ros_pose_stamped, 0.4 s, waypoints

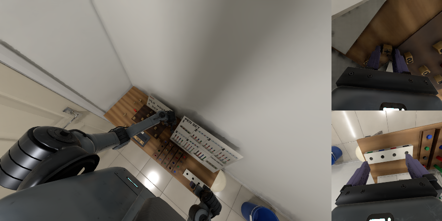R 160 -260 139, 0 0 -100, 0 100 0, 94. L 416 148 24, 0 0 -100, -56 83 0, 34. Base. Head 37 69. Camera 205 34 971, 29 22 -93, 60 -80 0
right_pose: {position: {x: 0.1596, y: -0.2596, z: 0.1386}, orientation: {x: 0.000, y: 1.000, z: 0.000, w: 0.000}}
right_gripper: {position: 0.0940}
left_pose: {position: {x: 0.4157, y: 0.1483, z: 0.0243}, orientation: {x: -0.295, y: 0.955, z: 0.000, w: 0.001}}
left_gripper: {position: 0.0338}
base: {forward: 0.0000, left: 0.0000, turn_left: 0.000}
head: {pan: 0.646, tilt: 1.201}

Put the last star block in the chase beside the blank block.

right_pose: {position: {x: 0.1595, y: -0.2594, z: 0.1386}, orientation: {x: 0.000, y: 1.000, z: 0.000, w: 0.000}}
left_pose: {position: {x: 0.4158, y: 0.1482, z: 0.0245}, orientation: {x: -0.296, y: 0.955, z: 0.000, w: 0.002}}
left_gripper: {position: 0.0128}
base: {forward: -0.0001, left: -0.0001, turn_left: 0.000}
head: {pan: 0.632, tilt: 1.199}
